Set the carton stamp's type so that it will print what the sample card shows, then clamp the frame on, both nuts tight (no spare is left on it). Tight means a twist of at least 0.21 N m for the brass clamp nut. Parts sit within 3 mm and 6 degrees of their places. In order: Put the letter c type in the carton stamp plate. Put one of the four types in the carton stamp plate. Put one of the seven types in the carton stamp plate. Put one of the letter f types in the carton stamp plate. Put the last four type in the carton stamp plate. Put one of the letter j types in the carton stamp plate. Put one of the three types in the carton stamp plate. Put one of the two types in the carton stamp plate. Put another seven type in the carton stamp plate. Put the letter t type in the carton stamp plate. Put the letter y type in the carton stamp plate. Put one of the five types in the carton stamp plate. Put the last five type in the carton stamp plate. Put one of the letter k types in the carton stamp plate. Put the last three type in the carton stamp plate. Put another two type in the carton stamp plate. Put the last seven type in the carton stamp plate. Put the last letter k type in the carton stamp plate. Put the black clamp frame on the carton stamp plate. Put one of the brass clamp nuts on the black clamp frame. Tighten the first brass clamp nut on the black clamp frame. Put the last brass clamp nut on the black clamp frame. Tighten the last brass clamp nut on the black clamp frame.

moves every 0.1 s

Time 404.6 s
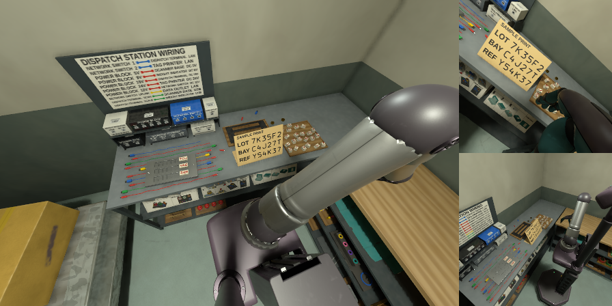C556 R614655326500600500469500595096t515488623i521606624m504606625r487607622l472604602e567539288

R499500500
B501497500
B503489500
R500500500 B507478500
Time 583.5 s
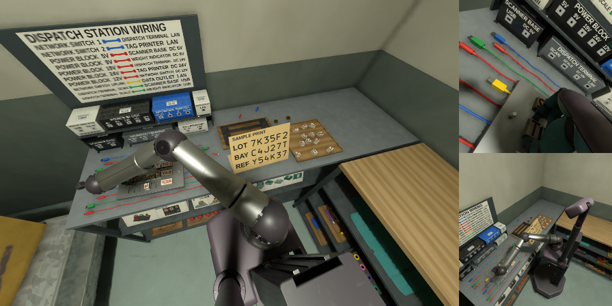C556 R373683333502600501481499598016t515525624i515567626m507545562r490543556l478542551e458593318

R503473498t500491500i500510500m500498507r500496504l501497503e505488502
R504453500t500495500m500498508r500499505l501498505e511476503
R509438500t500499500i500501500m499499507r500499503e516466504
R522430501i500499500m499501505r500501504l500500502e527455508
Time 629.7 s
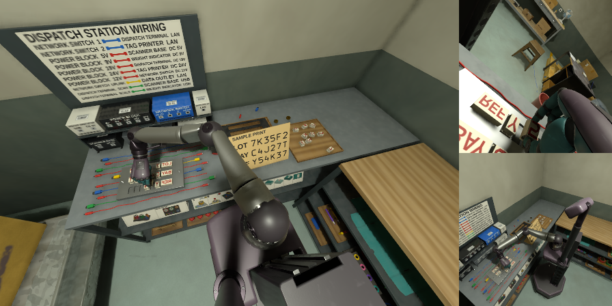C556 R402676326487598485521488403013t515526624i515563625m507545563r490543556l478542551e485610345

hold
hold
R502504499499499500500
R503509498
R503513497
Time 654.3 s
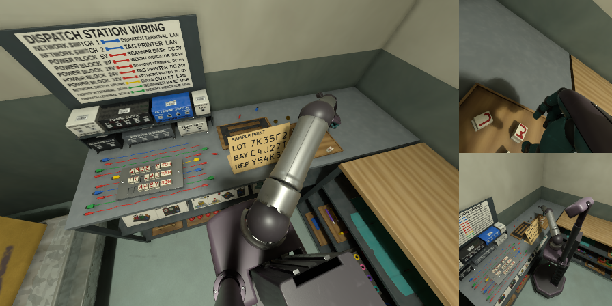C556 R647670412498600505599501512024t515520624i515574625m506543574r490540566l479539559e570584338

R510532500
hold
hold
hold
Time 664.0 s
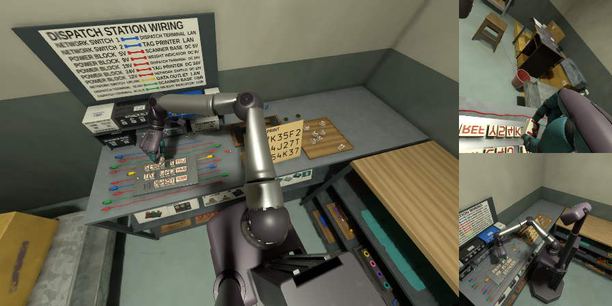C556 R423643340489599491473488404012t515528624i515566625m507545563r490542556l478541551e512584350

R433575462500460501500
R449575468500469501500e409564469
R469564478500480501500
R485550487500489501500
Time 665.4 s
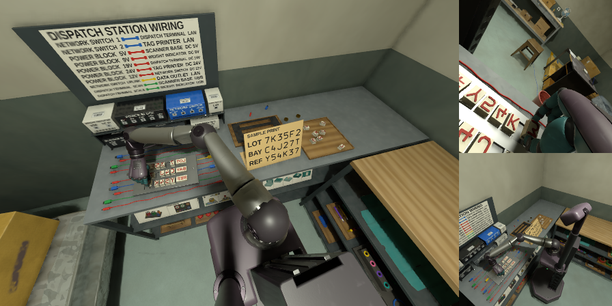C556 R401677327493599486521488403012t515528624i515566625m507545563r490542556l478541551e478609341

R503499500
hold
hold
R503503498500499499500
R504506498499499499500
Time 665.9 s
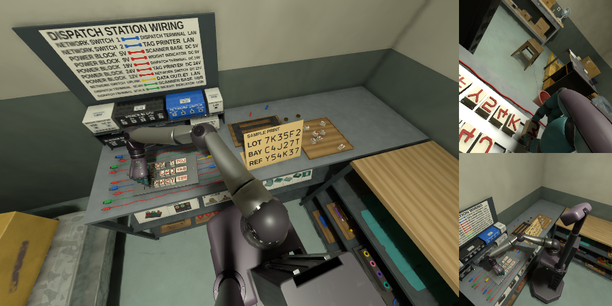C556 R401677327493599486521487403012t515528624i515566625m507545563r490542556l478541551e479609341

R504510497
R503510497
R502509497
R502507498
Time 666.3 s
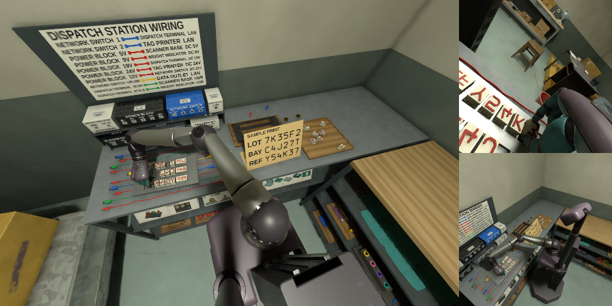C556 R402680326494599485521486403012t515528624i515566625m507545563r490542556l478541551e478611341

R503504501
R504502504
R503501504504500498500
R502502501507500495500
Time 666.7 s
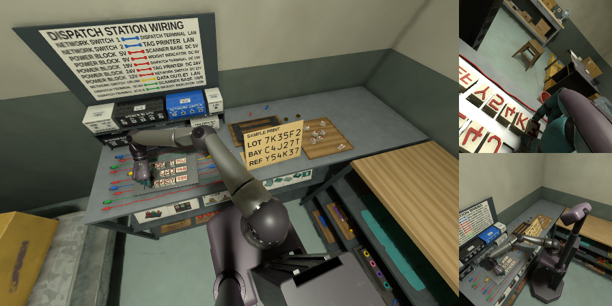C556 R402681327494599485521487403012t514528624i515566625m507545563r490542556l478541551e478611341

R499504497512500491500
R498506495514500489500
R498505495512500491500
hold
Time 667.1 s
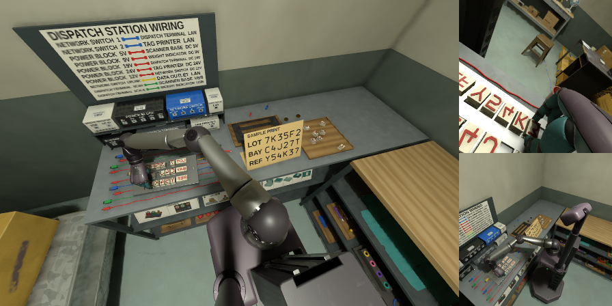C556 R402683327504600497520497402012t514528624i515566625m507545563r490542556l478541551e473609338

hold
hold
hold
Rt501512497i502486496
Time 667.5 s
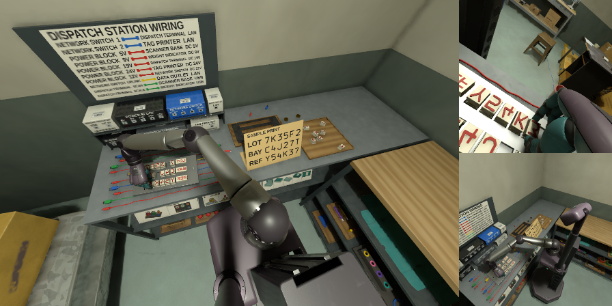C556 R401683327506600500520499402012t514528624i515566625m507545563r490542556l478541551e472608337

R502500499t500504499i501495499
Rt500499500i500501500
R502498499t500497500i500503500
R502487498t500495500i500505500
R502472498t501492500i500508500m500499505r500500503l500500503
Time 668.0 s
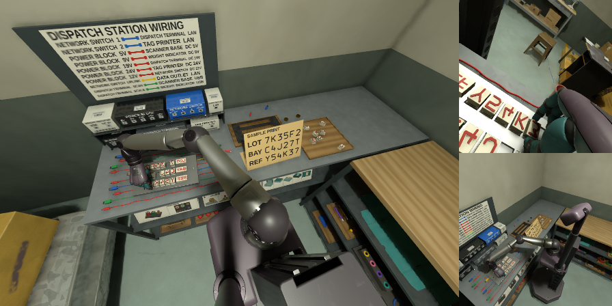C556 R402683326506600500520499402016t514526624i515568625m507545563r490542556l478541551e472608337

R504452500500501500500t501494500i500506500m500498507r500499504l500499503
R507439503500503500500i500503500m500499508r500498507l501498506e513469505
R519429510500510500500m500500506e532460515
R534425517500518500500i500499500r500499505l500500503
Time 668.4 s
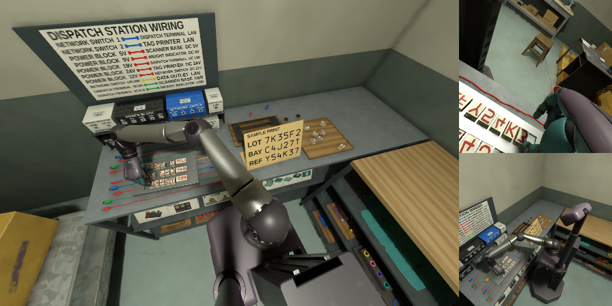C556 R403667327506600500517499402025t515519624i515575625m507543572r490540563l479539557e477598338

R552425526500529500500m499501502r500500502l500500502
R567425532500537501500r500500502
R577425536499544501500m500500501
R583425537499547501500l500500501
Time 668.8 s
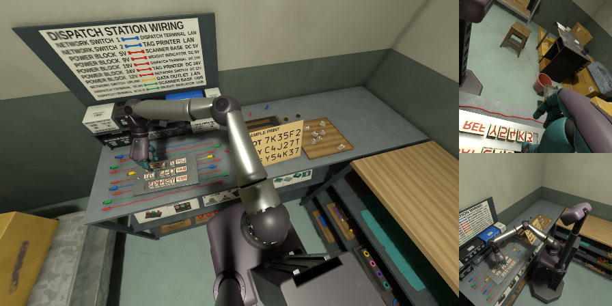C556 R420644336505600499484500401025t515519624i515574625m506544574r490540566l479539559e504580346

R586426537499548500500e618438481
R587432536500548500500e612443465
R588449534500548500500
R589468533500548500500
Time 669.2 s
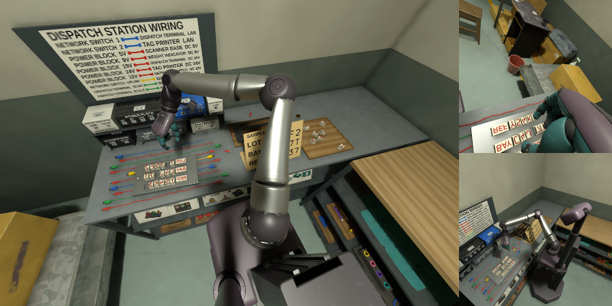C556 R445623347503600497438499422025t515519624i515574625m506543574r490540566l478539560e539561338

R589484532500548500500
R589493533500548500500
R590497533500549500500
R591499534500549500500
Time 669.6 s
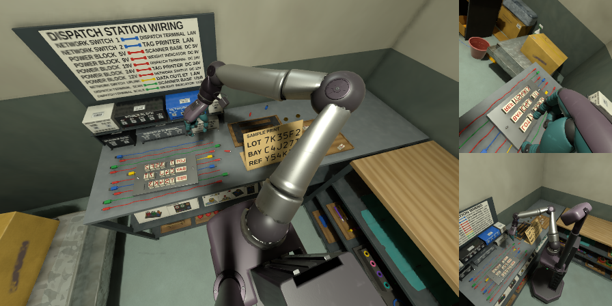C556 R472619357501600496407499462025t515519624i515574625m506543574r490540566l478539560e563550318

R591500533500548500500
R590500532501548500500
R590500531501548499500
R590499530501548499500
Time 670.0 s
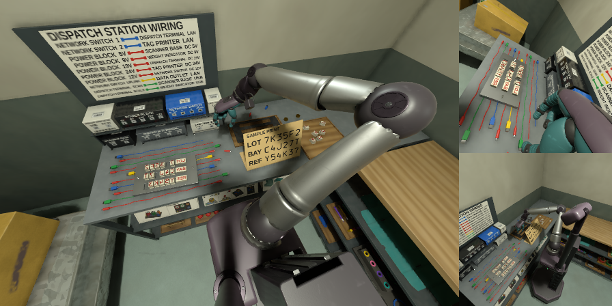C556 R496619367499600497400499506025t515519624i515574625m506543574r490540566l478539560e572544297

R590498527501548499500
R590497525501548499500
R590497525501548499500
R589497525500548499500
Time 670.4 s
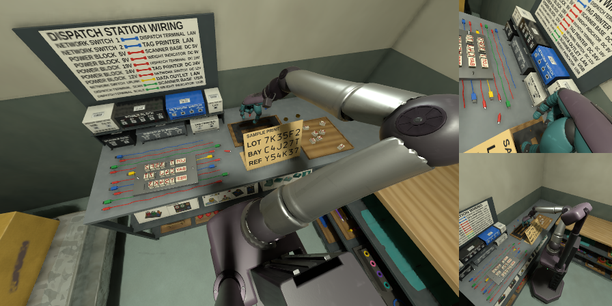C556 R527618376498600498420499560025t515519624i515574625m506543574r490540566l478539560e570539282

R588498525500548499500
R588498524501548499500
R589498523501549499500
R589497523501549499500
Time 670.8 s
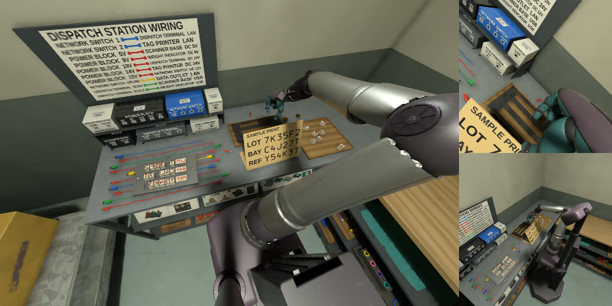C556 R550618383497600499453500588025t515519624i515574625m506543574r490540566l478539560e564535278

R590498523501548499500
R591502522500548498500
R592517522500548498500
R592535522500548498500
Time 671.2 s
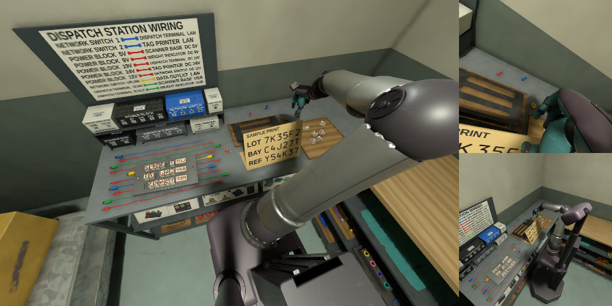C556 R578618389497600500503500600025t515519624i515574625m506543574r490540566l478539560e560534284

R590554523500548498500
R589566523500548498500e504528573
R589573521500548498500
R589576519500548498500
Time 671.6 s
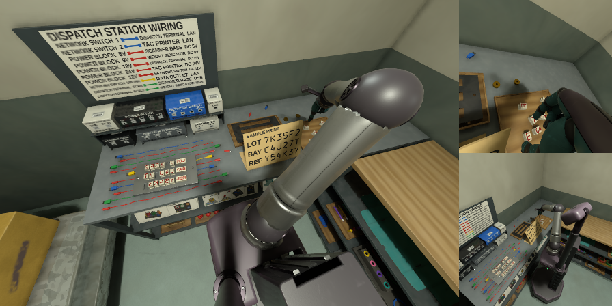C556 R606633396497600500551501586025t515519624i515574625m506543574r490540566l478539560e562541303

R587576517499547497500
R583575516499545497500
R569574514499538497500
R553572511499530497500
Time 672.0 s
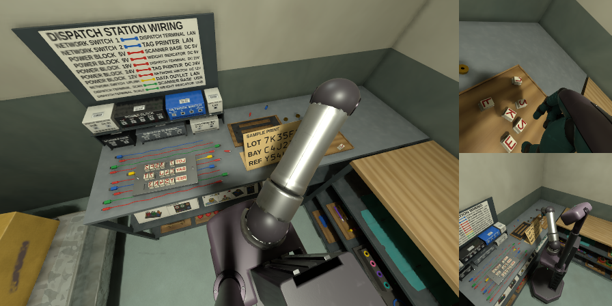C556 R636659401498600500589502546025t515519624i515574625m506543574r490540566l478539560e564561327

R533563507500519497500
R517550504500510498500
R506532502
hold
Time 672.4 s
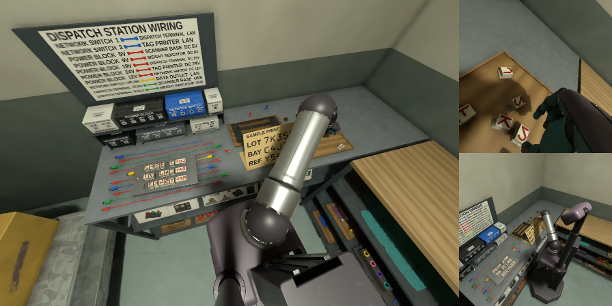C556 R645676402500600500595500531025t515519624i515574625m506543574r490540566l478539560e566577337

hold
hold
hold
hold
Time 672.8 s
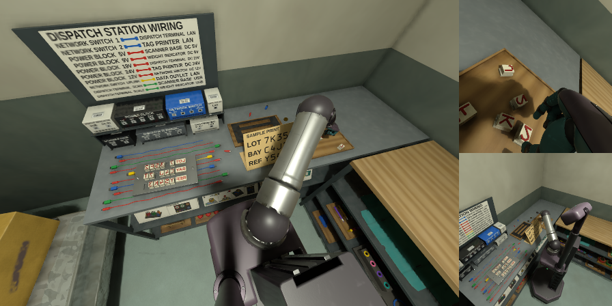C556 R645678403500600500595500531025t515519624i515574625m506543574r490540566l478539560e566579338

hold
hold
R498499498
hold
R498499498
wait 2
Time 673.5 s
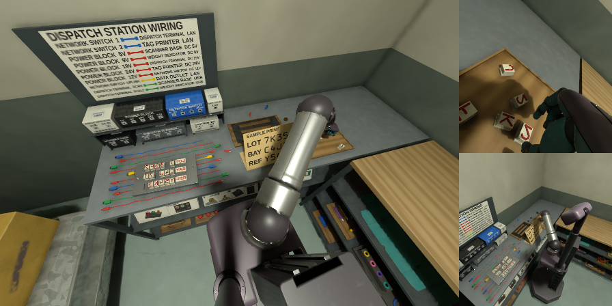C556 R645678403500600500595500531025t515519624i515574625m506543574r490540566l478539560e566578338

R499506498
R500513497
R500518497
R501517497
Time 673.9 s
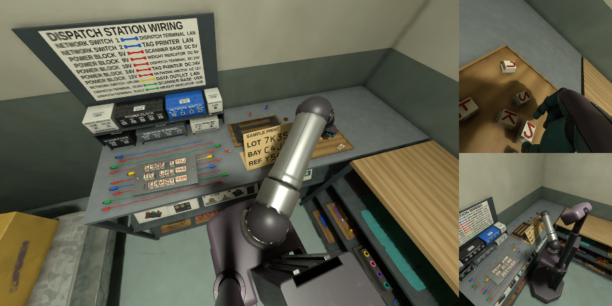C556 R645681402500600500595500531025t515519624i515574625m506543574r490540566l478539560e566580339

hold
R500506498
hold
hold
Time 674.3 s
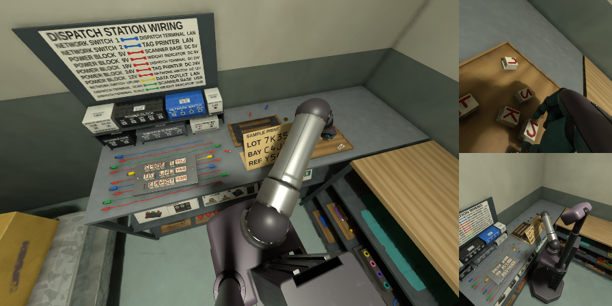C556 R645684402500600500595500531025t515519624i515574625m506543574r490540566l478539560e567582340

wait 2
Rt500505500i500494500
R500500498
Ri500494500
Rt500504500i500494500
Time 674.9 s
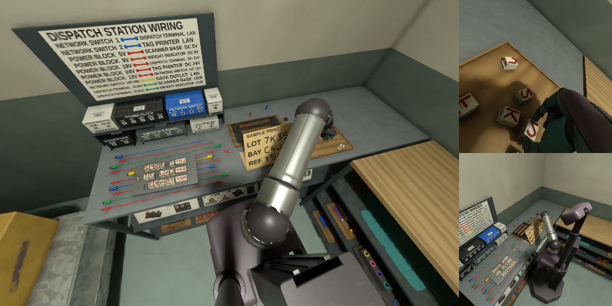C556 R645685402500600500595500531018t515523624i515569626m507543574r490540566l478539560e567582340

R500500499t500504500i500494500
R499500499t500504500i500494500
Rt500502500i500496499
R499497499t501509498i502490497m500500498r500500498l501500498
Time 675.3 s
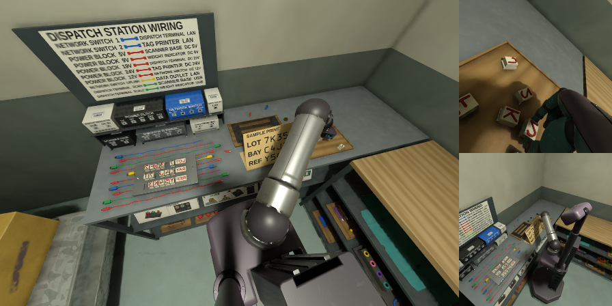C556 R645685402500600500595500531014t515525625i515565626m507543574r490540566l478539560e567582340

R499485499t502515496i503484495m500500497r500500497
R499469498t502517495i503483494m500500497r500500497l501500497
R497448497500498500500t501518495i502482494m500500497r500500497e498466483
R492434495500495500500m500500497r500500497l500500498e496454476
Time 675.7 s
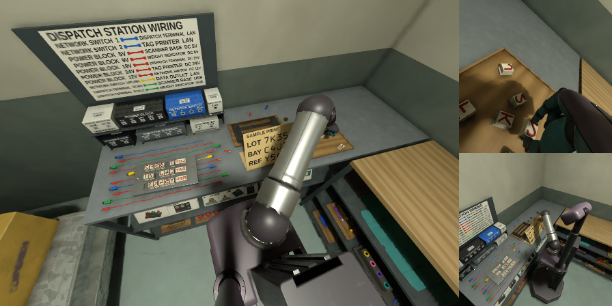C556 R645675401500600500595500532012t515526624i515563625m507544570r490540562l479540556e566578338

R477424492500487499500m500500497r500500497l500500498e491439465
R461421489499479499500m500500497r500500497l500500498
R449429487499473499500
R446440485499472499500t502518495m500500497r500501497l500501498
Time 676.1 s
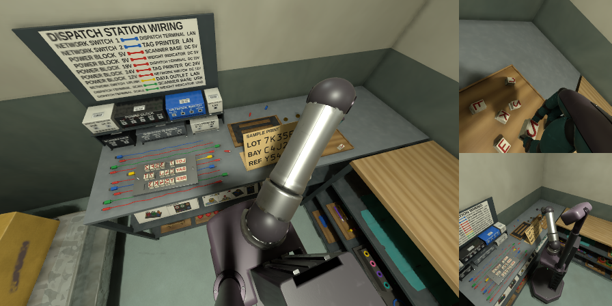C556 R634653399501600500586499550012t515526624i515563625m507544567r490540559l479540554e563559326

R448451485500472499500
R449457486500473499500m500500497l500501498
R450459486500473499500
R450460486500473499500m500501498r500501499l500501499
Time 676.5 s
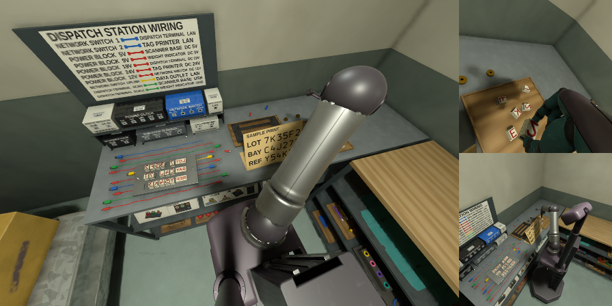C556 R619640395503600500569498573012t515526624i515563625m507544563r490541557l478541552e559545311

R450459485500473499500
R448458484500471499500
R436454481500465499500r499502499
R423452478500457499500
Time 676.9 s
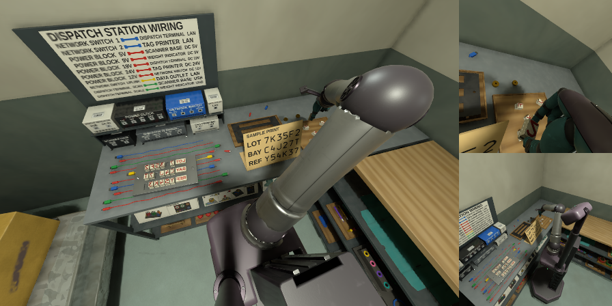C556 R602627391504600501542497591013t515526624i515563625m507545563r490542556l478542551e558536295

R411460475500451499500
R404473473501447498500e503492445
R401487473502446499500e510498454
R401495474502445499500e518504464
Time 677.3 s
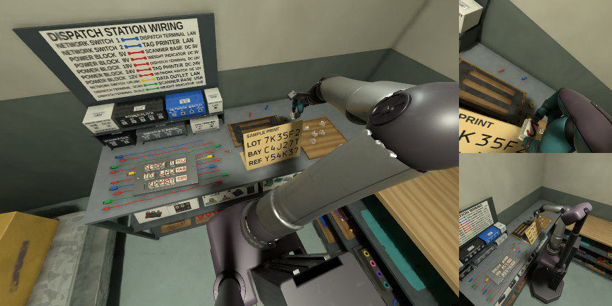C556 R574619384505600504490497599013t515526624i515563625m507545563r490543556l478542551e557532278

R402497474502445500500e524508474
R403496475502445500500e530512484
R402497474502446501500
R402498473502446501500
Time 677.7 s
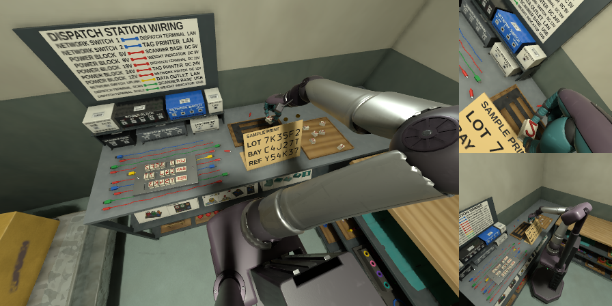C556 R544619377503600508438496578013t515526624i515563625m507545563r490543556l478542551e564535272

R402500471502446502500
R404500471502446502500
R405499471502445502500
R405499471502445502500
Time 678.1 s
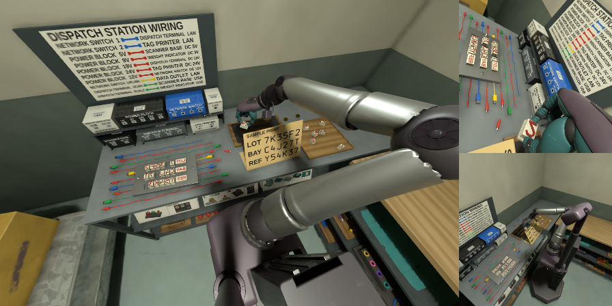C556 R514619369498599510405495532013t515526624i515563625m507545563r490543556l478542551e573540279

R404498473502445503500
R404499474501446503500
R402500474501446503500
R401503473501447503500
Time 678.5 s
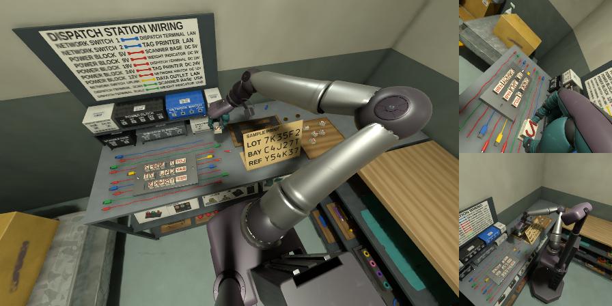C556 R485619361490599508403492475013t515526624i515563625m507545563r490543556l478542551e575548301

R401511472501447503500
R404521471500448502500
R417530475500454502500
R431535479500462502500
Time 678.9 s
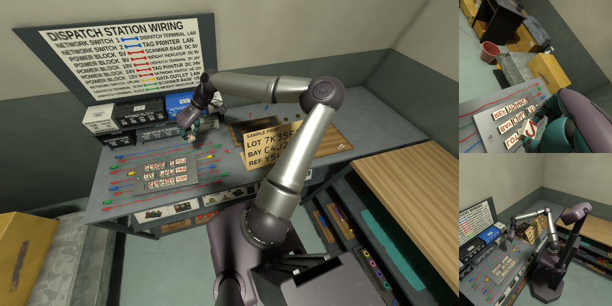C556 R459623355485599502426491434013t515526624i515563625m507545563r490543556l478542551e559559330

R443536483500468502500
R449535486500472502500
R451535488500473502500
R454535489500475501500
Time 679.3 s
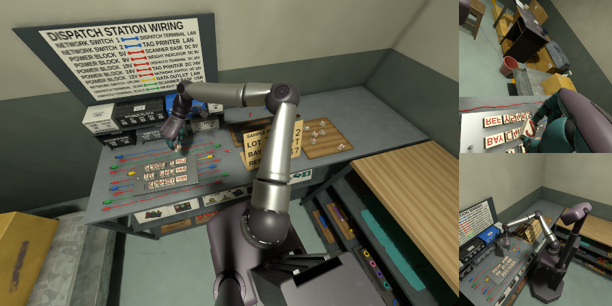C556 R440636350483599496454489412013t515526624i515563625m507545563r490543556l478542551e541571344

R467527491500481501500
R481516493
hold
hold
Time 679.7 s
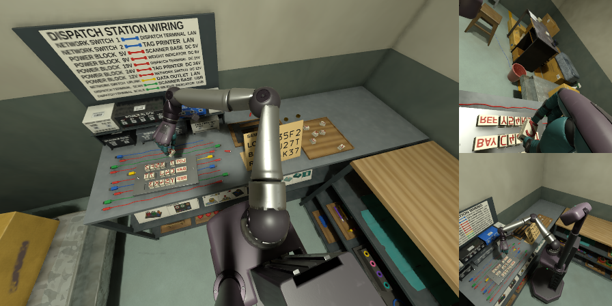C556 R434641348484598494466489407013t515526624i515563625m507545563r490543556l478542551e530578349

hold
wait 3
R502499500
R503499500
hold
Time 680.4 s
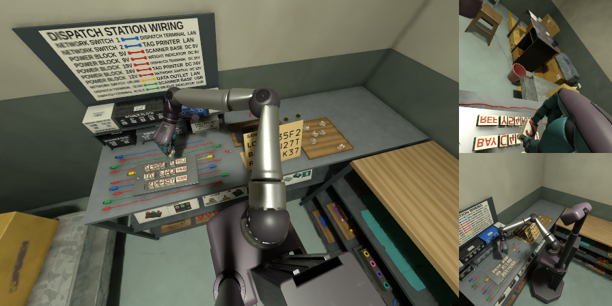C556 R434641348484598494466489407013t515526624i515563625m507545563r490543556l478542551e530578349

hold
hold
hold
R487510496500492500500
R470523492500483501500
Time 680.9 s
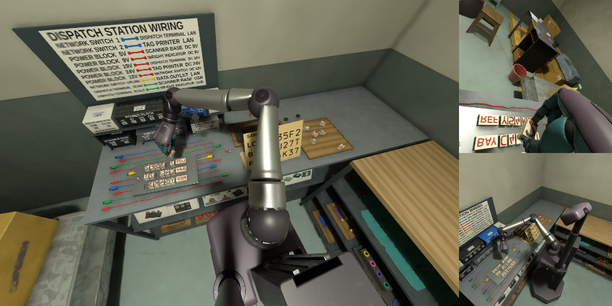C556 R432642348484598494470489405013t515526624i515563625m507545563r490543556l478542551e529578349

R446543486500470501500
R430558482500462501500
R430570481500462501500
R441574481500467501500
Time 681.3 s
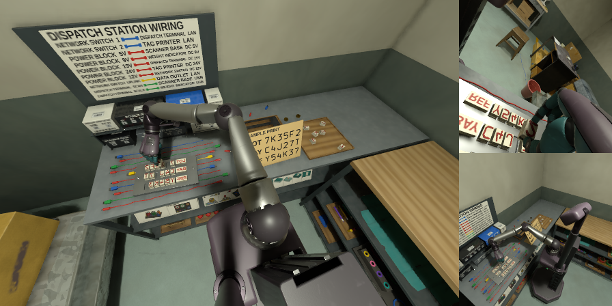C556 R413659344486598487505488401013t515526624i515563625m507545563r490543556l478542551e502594350

R462566486500477501500
R481553491
R493533496
R499517498
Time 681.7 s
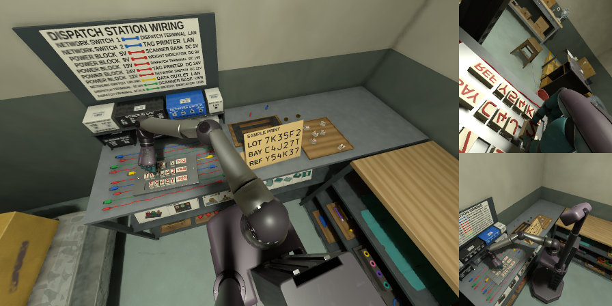C556 R406675341487598485520487403013t515526624i515563625m507545563r490543556l478542551e484607344

hold
hold
hold
hold
R498503499500498496500
